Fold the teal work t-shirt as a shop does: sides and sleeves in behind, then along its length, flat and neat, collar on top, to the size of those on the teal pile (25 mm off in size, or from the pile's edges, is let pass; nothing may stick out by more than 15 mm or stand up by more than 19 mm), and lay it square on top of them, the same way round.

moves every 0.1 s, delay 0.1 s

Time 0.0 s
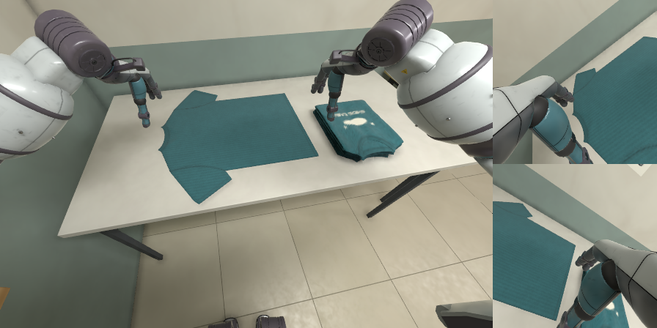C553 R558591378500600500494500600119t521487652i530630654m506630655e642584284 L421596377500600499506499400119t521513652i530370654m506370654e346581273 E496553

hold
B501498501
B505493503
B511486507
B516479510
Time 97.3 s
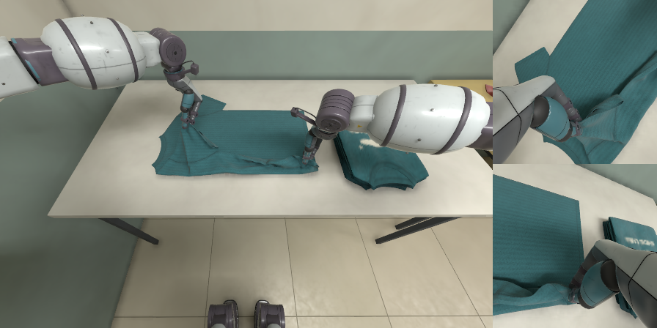C556 R553646353480593470552536577000t518543654i526562654m506565655e644555288 L441631382474577442468437430000t521453654i529435655m506439655e370545315 E500556

R501505504498509501500 L500518510497504502500e516506511
R500505503499508501500 L501516510498504501500e515507510
R501506502499508501500 L501517509498504501500
R501506502499508502500 L501517507498504502500
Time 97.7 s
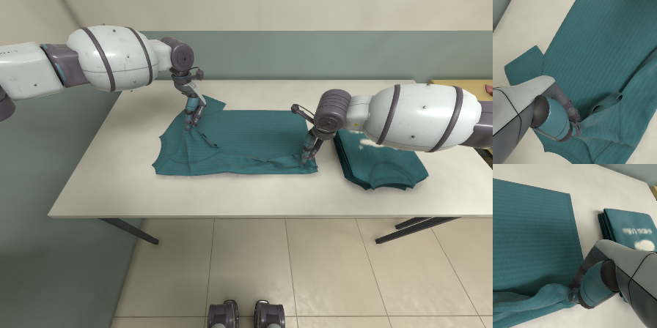C556 R553648355475592470561539569000t518543654i526562654m506565655e643556289 L441638387469574440465433435000t521453654i529435655m506439655e377549320 E500556

R500504503499507502500 L501515507498503502500
R500504502499506501500 L500513506499503501500
R501504501499505501500 L500513505499503501500
R500504500499504501500 L500512503499503501500
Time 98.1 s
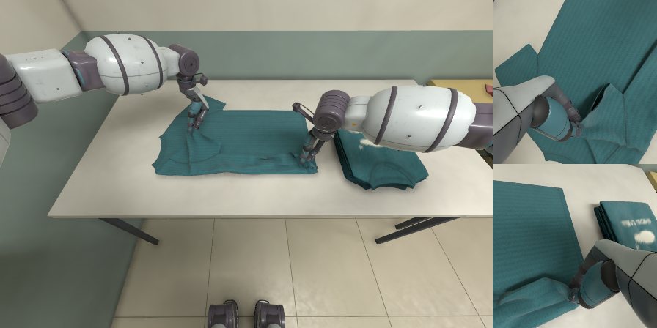C556 R553650356470591472566542562000t518543654i526562654m506565655e643558289 L441644389464572440463430438000t521453654i529435655m506439655e382552322 E500556

R500503500500503501500 L500509502499502501500
R500502500500502500500 L500504502
hold
L500500500
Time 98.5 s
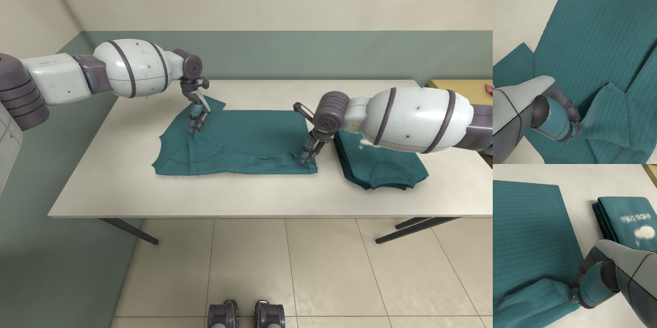C556 R553651356468591472568542560000t518543654i526562654m506565655e643558289 L441647390463571440463429440000t521453654i529435655m506439655e384554323 E500556

hold
hold
hold
hold
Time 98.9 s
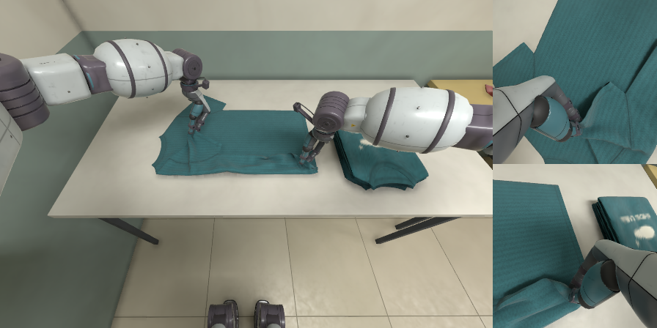C556 R553651356468591472568542560000t518543654i526562654m506565655e643558289 L441647390463571440463429440000t521453654i529435655m506439655e384554323 E500556

hold
hold
hold
hold
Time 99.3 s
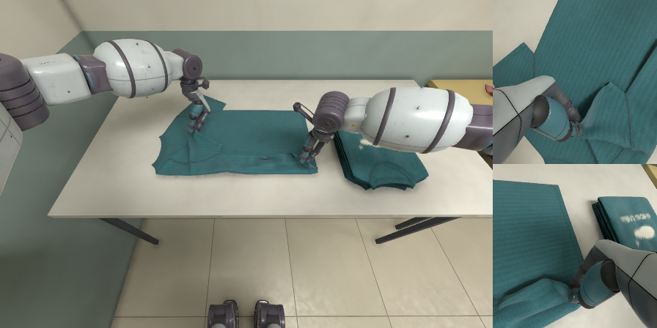C556 R553651356468591472568542560000t518543654i526562654m506565655e643558289 L441647390463571440463429440000t521453654i529435655m506439655e384554323 E500556

hold
hold
hold
hold
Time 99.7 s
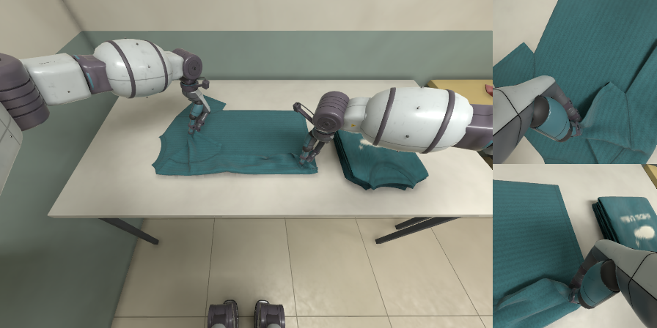C556 R553651356468591472568542560000t518543654i526562654m506565655e643558289 L441647390463571440463429440000t521453654i529435655m506439655e384554323 E500556

hold
hold
hold
hold
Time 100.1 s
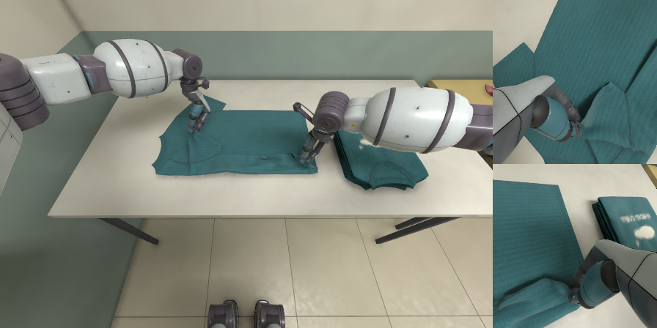C556 R553651356468591472568542560000t518543654i526562654m506565655e643558289 L441647390463571440463429440000t521453654i529435655m506439655e384554323 E500556

hold
hold
hold
hold
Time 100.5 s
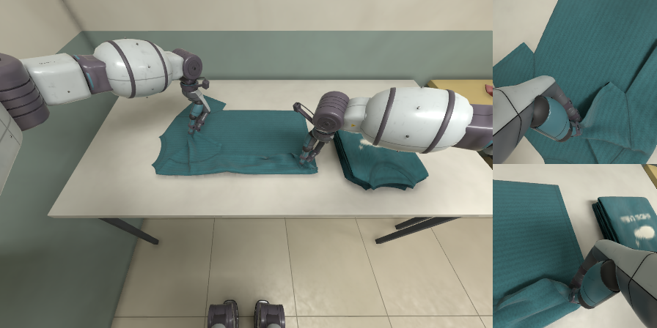C556 R553651356468591472568542560000t518543654i526562654m506565655e643558289 L441647390463571440463429440000t521453654i529435655m506439655e384554323 E500556

hold
hold
hold
hold
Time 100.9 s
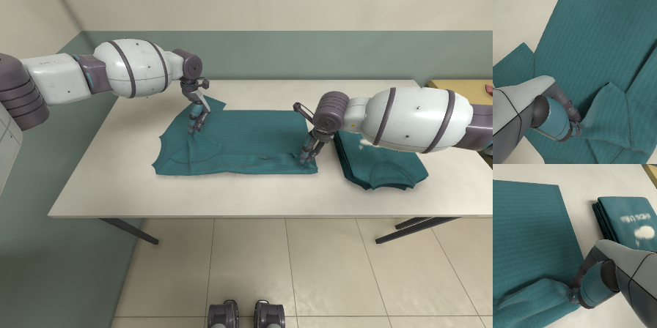C556 R553651356468591472568542560000t518543654i526562654m506565655e643558289 L441647390463571440463429440000t521453654i529435655m506439655e384554323 E500556

hold
hold
hold
hold
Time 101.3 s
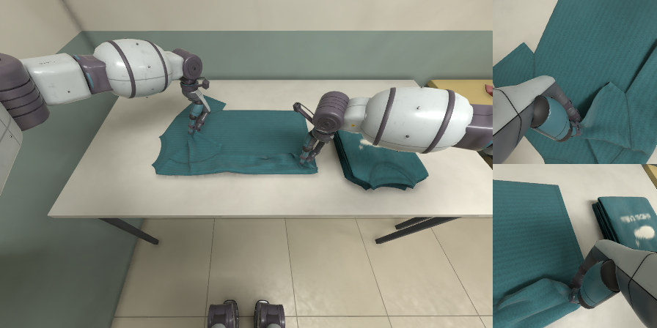C556 R553651356468591472568542560000t518543654i526562654m506565655e643558289 L441647390463571440463429440000t521453654i529435655m506439655e384554323 E500556

hold
hold
hold
hold
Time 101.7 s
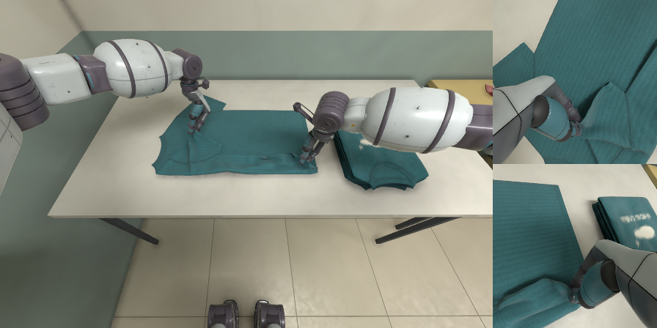C556 R553651356468591472568542560000t518543654i526562654m506565655e643558289 L441647390463571440463429440000t521453654i529435655m506439655e384554323 E500556

hold
hold
hold
hold
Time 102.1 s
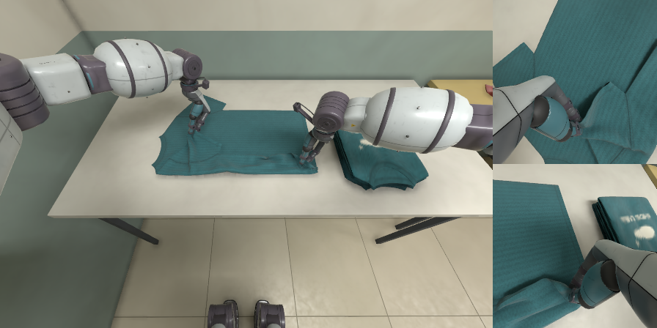C556 R553651356468591472568542560000t518543654i526562654m506565655e643558289 L441647390463571440463429440000t521453654i529435655m506439655e384554323 E500556

hold
hold
hold
hold
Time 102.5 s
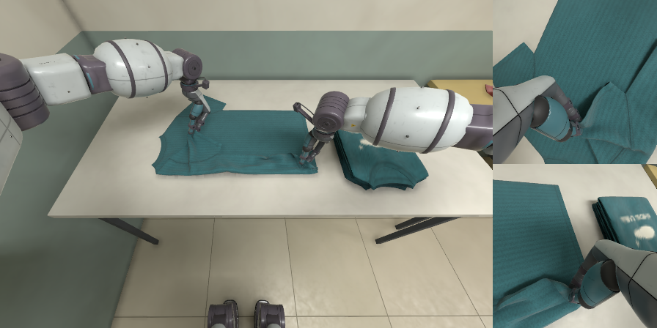C556 R553651356468591472568542560000t518543654i526562654m506565655e643558289 L441647390463571440463429440000t521453654i529435655m506439655e384554323 E500556

hold
hold
hold
hold
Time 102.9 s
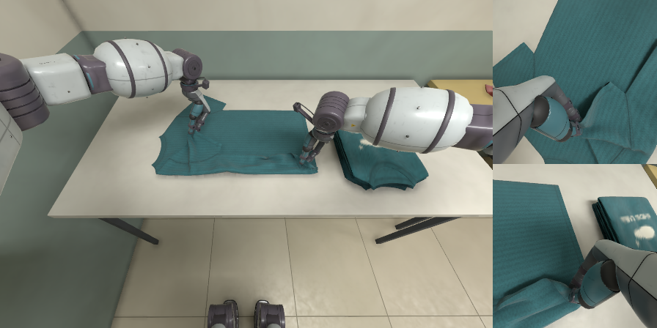C556 R553651356468591472568542560000t518543654i526562654m506565655e643558289 L441647390463571440463429440000t521453654i529435655m506439655e384554323 E500556

hold
hold
hold
hold
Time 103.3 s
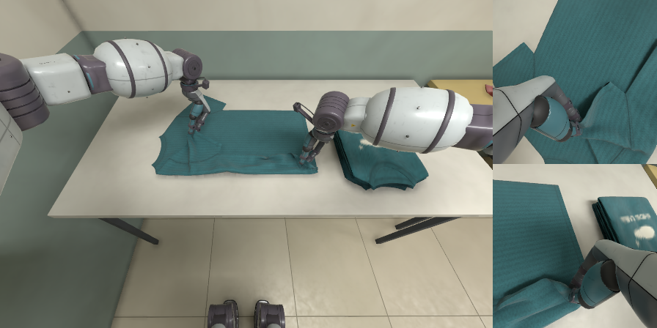C556 R553651356468591472568542560000t518543654i526562654m506565655e643558289 L441647390463571440463429440000t521453654i529435655m506439655e384554323 E500556

hold
hold
hold
hold
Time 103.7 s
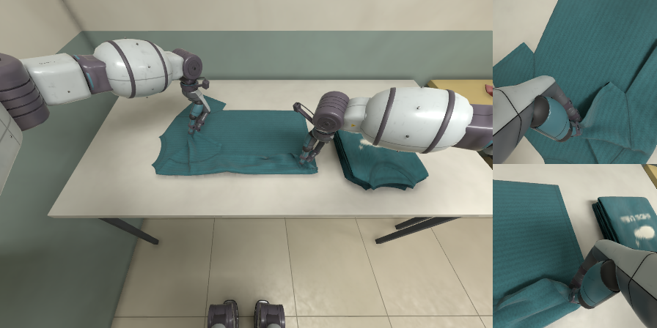C556 R553651356468591472568542560000t518543654i526562654m506565655e643558289 L441647390463571440463429440000t521453654i529435655m506439655e384554323 E500556

hold
hold
hold
hold
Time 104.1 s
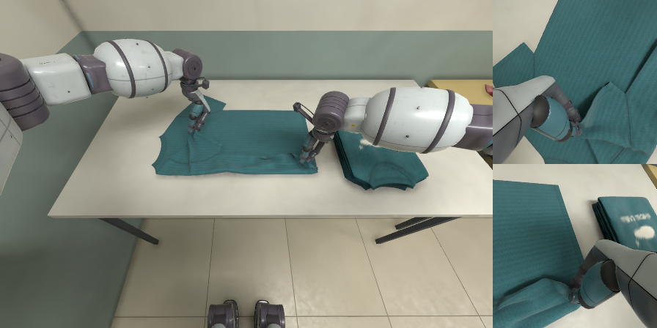C556 R553651356468591472568542560000t518543654i526562654m506565655e643558289 L441647390463571440463429440000t521453654i529435655m506439655e384554323 E500556

hold
hold
L500502501
R501501500499500501500 L501503502
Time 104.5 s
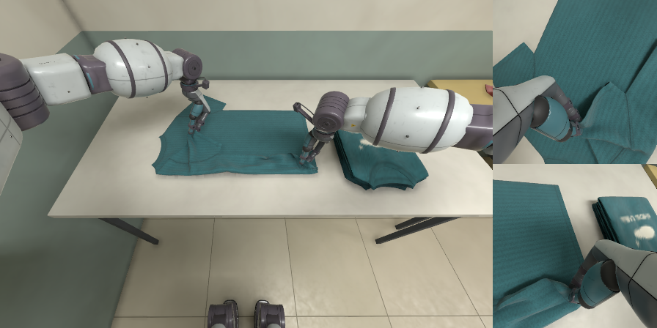C556 R553651356468591472568542560000t518543654i526562654m506565655e643558289 L441647390463571440463430440000t521453654i529435655m506439655e384554323 E500556

R501502500 L501505502
R502502500499500501500 L501506503
R502502500499500502500 L501507503
R501502500 L501507503
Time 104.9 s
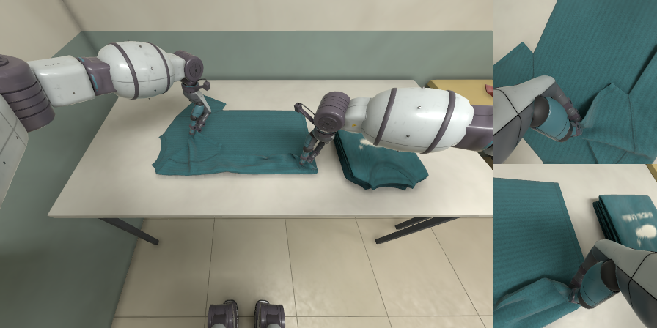C556 R554652356467590471567545559000t518543654i526562654m506565655e643559288 L441650391463571440463429440000t521453654i529435655m506439655e386556324 E500556

R501502500499500501500 L501506503e505501503
R501502500499500501500 L501506504e505500503
R501501500499501501500 L501505503
R501501500i503484493 L500504502
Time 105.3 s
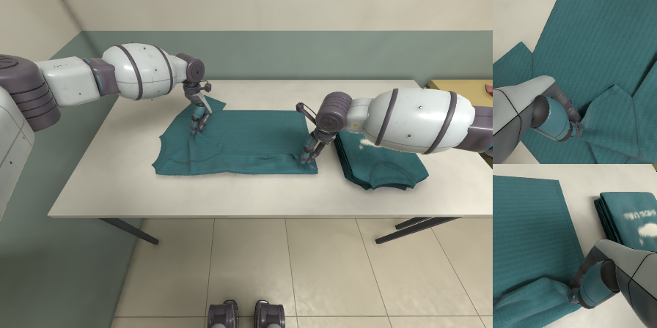C556 R554653355465589469567546558000t518543654i526562654m506565655e643559288 L442652393463571440463429440000t521453654i529435655m506439655e388556325 E500556

R502500501t506526491i503488495m500494496 L499500501t502478491i500515494m501504496
R502500501t504516496i503496498m500498498 L499498499t501487496i500507497m500501498
R502500502t503504499i502508501m500504499 L499498497t500498499i500497500m500494500
R503500502t502505499i501502499m500501499 L499498498t500497499i499500499m500496500
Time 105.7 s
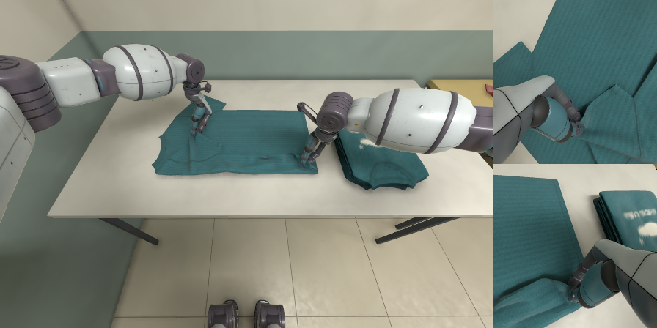C556 R555653356465589470567546558002t520545654i530567656m506568655e644559288 L441652392463571440463429440000t521452654i530434656m506437655e387556325 E500556

R503500502t502501499i500504499m500503499 L499498498t500501499i500497499m500493500
R503500502t502502499i500501498 L499497498t500499500i500500499m500497500
R502500502t502498499i500504499m500505500 L499497498t500503500i500496498m500496500
R502500502t501493499i500508499m500507500 L499498498t500506500i500493499m500494500
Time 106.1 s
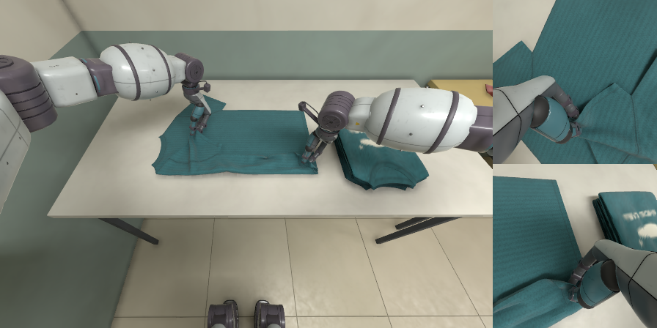C556 R556653357465589470567547558004t522546653i530571654m506571654e644559287 L441651392463571440463430440001t521452653i530431654m506431655e386555324 E500556

Rt500489500i500511500m500508501 L499499499t500510500i500491500m500491500
R501500501t499497500i500502500m500501500 Lt500502500i500499501m500499500
R504500502t499497501i500501501m500502500 L501498503t500502500i500499501m500499500
R508499504t500497501i500501501m500503500 L504496506t500502500i500499500m500499500
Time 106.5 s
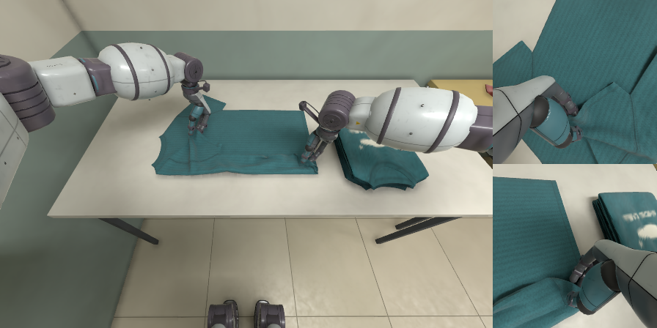C556 R557653358465589470567546558018t521539653i530578654m506577654e644559287 L441650392463571440463429440012t521458653i530426655m506426654e386555324 E500556

R512498506501500499500t500494500i500505500m500506500 L506495509501500499500t500506500i500494500m500494500
R514498508502500498500t500499500i500501500m500501500 L507494510502499499500t500501500i500499500m500499500
R514497510502500497500t500497500i500503500m500503500 L506493512502499498500t500503500i500497500m500497500
R512495512503500497500 L506491514503499498500i500499500
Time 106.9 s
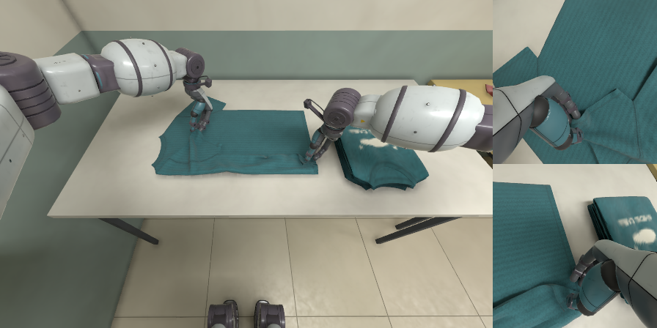C556 R562652361467590471568543559025t521535653i530581654m506581655e645558286 L444647396465573441462431438019t521462653i530422655m506422654e389555326 E500556

R510494514503500497500t500495500i500505500m500505500 L505491516504498498500t500505500i500495500m500495500
R508494515503500496500t500499500i500501500m500501500 L505490517505497497500t500501500i500499500m500499500e502493501
R504494517504499496500t500497500i500503500m500503500 L503489517506497497500t501503500i500497500m500497500
R500492519504499496500t500499500i500501500m500501500 L501488518507497497500t501501500i500499500m500499500
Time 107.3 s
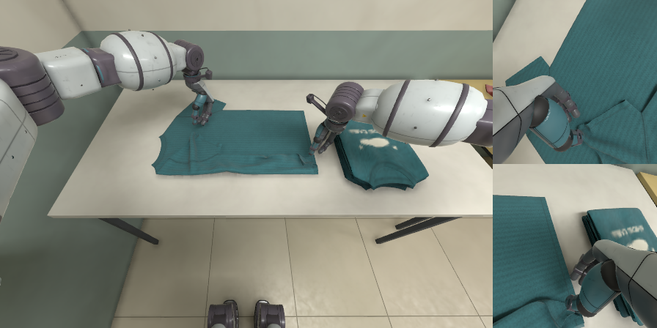C556 R566649368472593476570537561032t521532653i530584654m506584655e644557287 L446643404470578445462438432026t521465653i530419655m506419654e390553327 E500556

R499488520504500495500t500495500i500504500m500504500 L499489517508496496500t500505500i500495500m500495500
R498484521505501495500t500499500i500501500m500501500 L498488517509496496500t500501500i500499500m500499500
R497482521505500495500t500496500i500504500m500504500e491491513 L498488517510496496500t500504500i500496500m500496500
R498481521504500495500t500499500i500501500m500501500 L499489515510495495500t500501500i500499500m500499500
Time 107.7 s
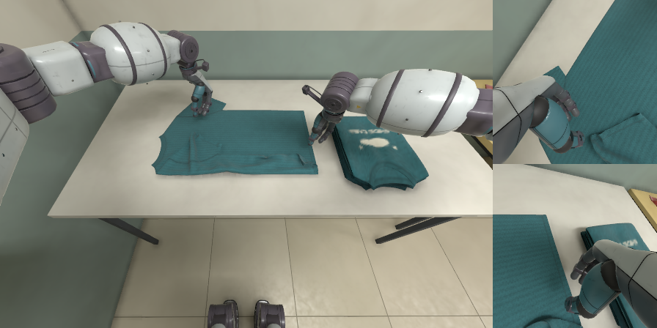C556 R566643377479596482572528563038t521529653i530588654m506588655e641554293 L446638412478586454463449422032t521468653i530416655m506415654e387551325 E500556

R498480521504500495500t500496500i500504500m500504500 L499490513510495495500t500505500i500496500m500496500
R497482519504500495500t500499500i500501500m500501500 L498491512509496496500t500501500i500499500m500499500
R497484516504500496500t500496500i500503500m500503500 L499493511508496497500t500504500i500496500m500496500
R498488512503500497500 L500494508506497497500t500505500i500495500m500495500
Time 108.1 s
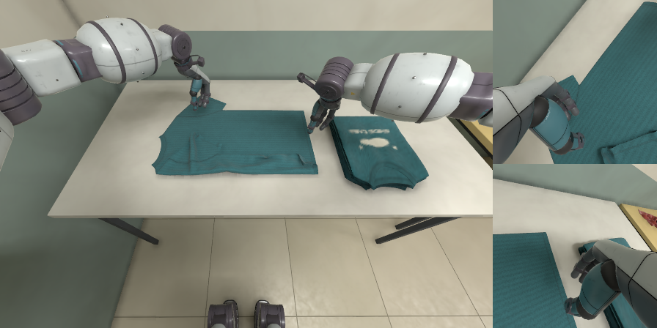C556 R565635386485598487574519565044t521526653i530591654m506591655e637551298 L446635418486593465466462414039t521471653i530412655m506412655e382550322 E500556

R500494506 L500497504504499498500
R500498502
hold
hold
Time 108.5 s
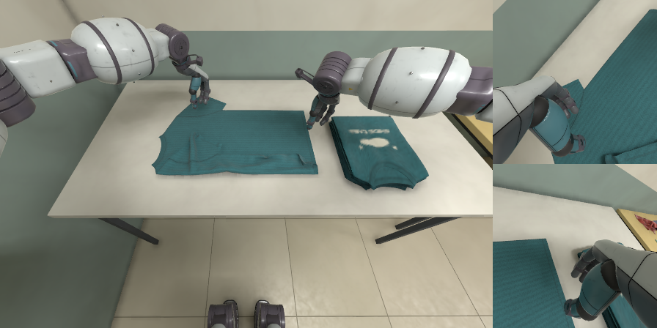C556 R565633388487598489574517565048t521524653i530592654m506592655e636551299 L446634419488594468466466412048t521476653i530408655m506408655e380551322 E500556

R498501507501501499500 L499501506501497500500e503497502
R496502514 L497502513503494500500e505497503
R495504520501502499500 L497502519505493500500
R495505524501503498500 L496504522505492499500
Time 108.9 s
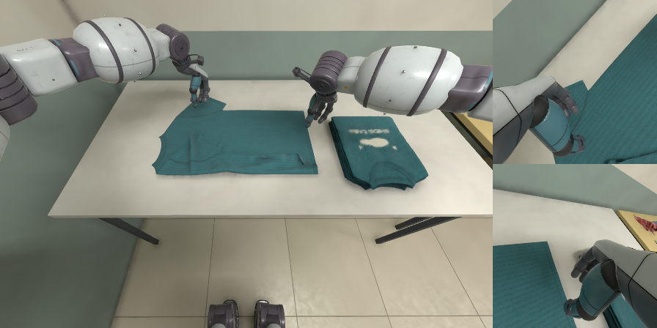C556 R564634393488599490576516564048t521524653i530592654m506592655e632551302 L446635425490595471472470409048t521476653i530408655m506408655e382550323 E500556

R494505526502503497500 L496504524506490499500
R493505528503504497500 L496505526507490499500
R493506529503504497500 L496506527508490500500
R493508530502503497500 L496507527508489500500e512503507
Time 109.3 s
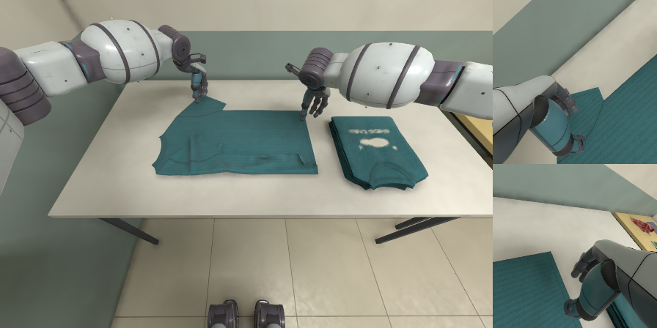C556 R561637405491599493580511560048t521524653i530592654m506592655e623553311 L444637436495598479486479403048t521476653i530408655m506408655e387553325 E500556

R494509529502503497500 L496507527508489499500e513502508
R494509528503503497500 L497508526507490499500
R494509526503503497500 L497509523507490500500
R495510523503503497500 L498510521507491500500
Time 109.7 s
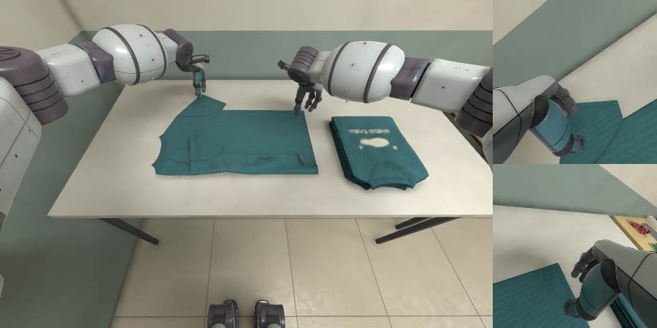C556 R559641418495600496583507556048t521524653i530592654m506592655e612556318 L443640447499599488502488401048t521476653i530408655m506408655e393555328 E500556

R497510519503503498500 L497511518506492500500
R497510516503502498500 L499511515506493500500
R499511512502501498500 L499511511505494500500
R499512509502501498500 L501511508504496500500
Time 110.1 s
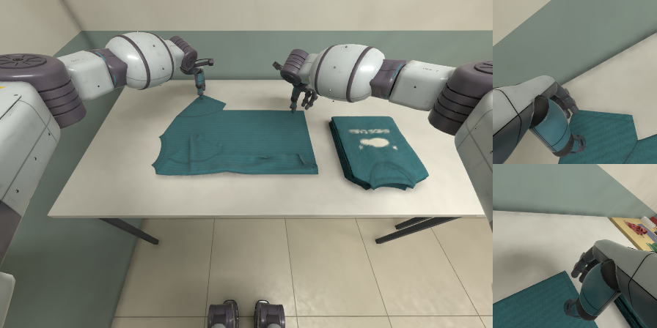C556 R558645425498600498584503554048t521524653i530592654m506592655e604559322 L442645455501600496512496401048t521476653i530408655m506408655e398559329 E500556

R500512507502501498500 L500513507504497501500
R499512506501501498500 L500513506503497501500
R500511505501501498500 L500512505503497500500
R500511504 L500512504502497500500
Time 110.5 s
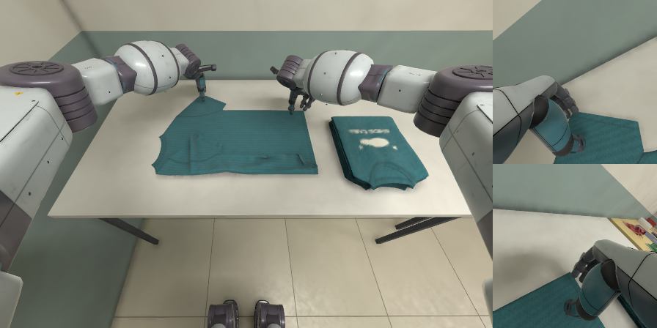C556 R558650428501600500585499552048t521524653i530592654m506592655e600562324 L442650458501600500517500401048t521476653i530408655m506408655e401562330 E500556

R500510502501500499500 L500512502501498501500e507504502
R500509501 L501510502502499501500e506502502
R500508501 L500508501
R499506501501500500500 L500507500
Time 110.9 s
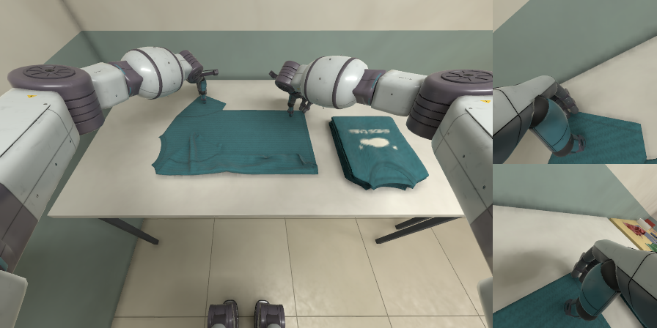C556 R558655429501600501585498552048t521524653i530592654m506592655e598564324 L442655459500600502519502402048t521476653i530408655m506408655e404564330 E500556

R500504500 L500505500
hold
hold
hold
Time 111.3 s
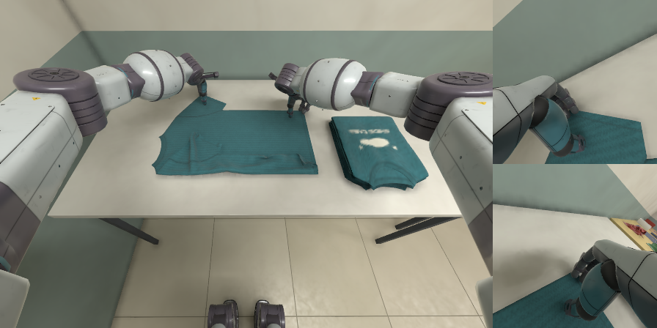C556 R558656429502600501585498552048t521524653i530592654m506592655e598565324 L442656459500600502519502402048t521476653i530408655m506408655e404565330 E500556

R500501500 L500501500
R500502500 L500502500
R499503500 L500503500
R499504500 L499503500
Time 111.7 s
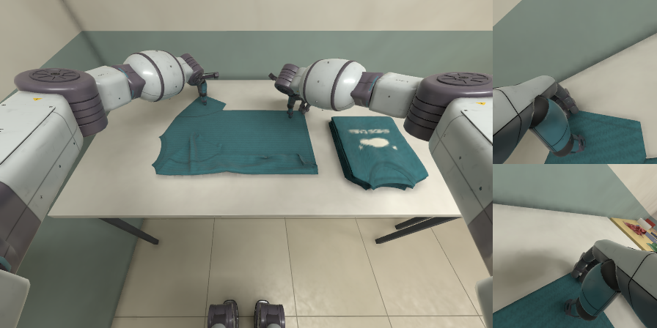C556 R558656429502600501585498552048t521524653i530592654m506592655e598565324 L442657459500600502519502402048t521476653i530408655m506408655e405565330 E500556

R500503499 L499503500
R500503499 L500503500499500500500
L500502500
hold
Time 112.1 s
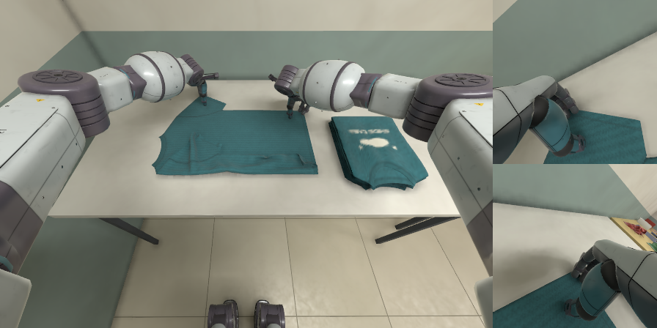C556 R558657429501600501585498552048t521524653i530592654m506592655e597566324 L442658459500600501519501402048t521476653i530408655m506408655e406566331 E500556

Rt501500500
hold
Rt501502500i500499500m500498500 Lt500498500i500502500m500502500
Rt500503500i500498500m500499500 L500502499t500496500m500501500
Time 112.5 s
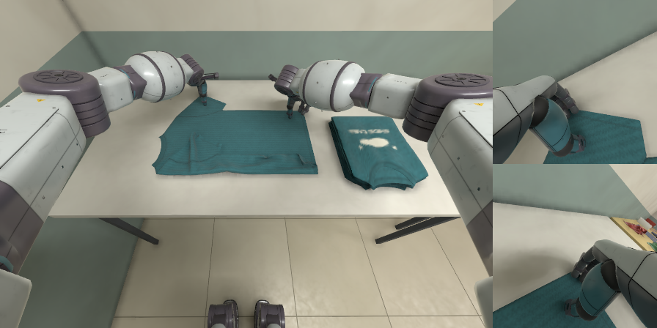C556 R558657429501600501585498552047t521524653i530592654m506592655e597566324 L442658459500600501519501402047t521476653i530408655m506408655e406566331 E500556

R499502499t501510499i500494499m500497499 Lt501491499i500505499m500503499
R498502499t501518496i499489498m500494498 L500502499t501483497i500510498m500505499
R498502499t502525494i499484497m500491498 L500502498t502476494i499515497m500508498
R498502499t502521494i500487497m500491498 L500501498t502478494i499513497m500508498
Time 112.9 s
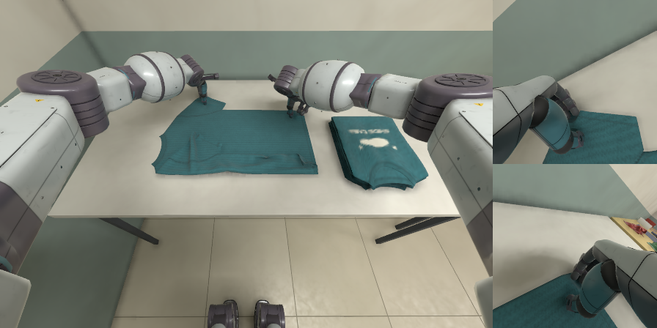C556 R557657428501600501585498552021t522541650i529580653m506585653e597566324 L442658458500600501519501402023t522460651i530419653m506413653e404566330 E500556

R498501499t501514497i500490498m500493499 L501500498t501485496i500510498m500507499
R498500499t500506499m500494499 L501500498m500506499
R498500499t500501501m500496500 L501500498t500497500i500504500m500505500
R498500499t499499502i500499501m500497501 L501500498t500499501
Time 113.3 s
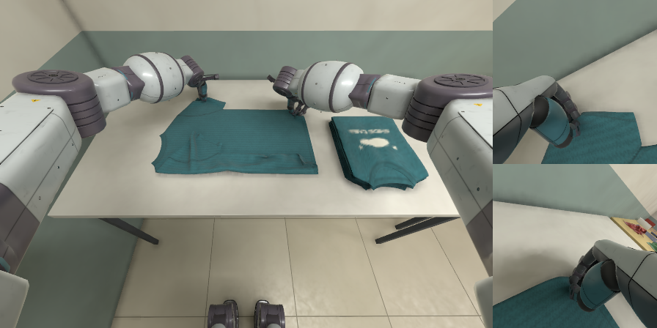C556 R556657428502600501585498552000t523554647i529571651m506577652e597566324 L442658457500600502519501402002t523447648i530427651m506422652e403566330 E500556

R498501499t499497502i500500501 L500500498i500503500m500502501
R498501499t499497502i500500501m500498501 L500500498t499500501m500502501
R497501498t500497502i500500501 L500500498i500503500m500502500
L500501497m500502500
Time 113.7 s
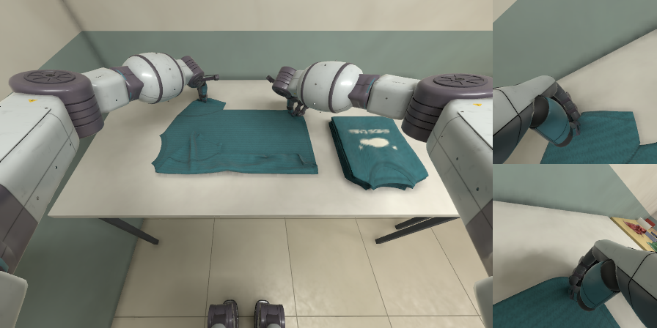C556 R555657427502600501585498552002t522551650i529572652m506575653e597566324 L443658456500600502519502402001t523448649i530428652m506424653e402565330 E500556

R498501499t500500501i500499500m500498500 L500501497t500497500i500503500m500502500
R498501499t500504499i500496499m500497500 Lt500493498i500506498m500503499
R497501499t500506498i500495499m500496499 L501500498t501490497i500508498m500504499
R498501499t501511496i500492498m500494499 Lt501488495i500511496m500505498
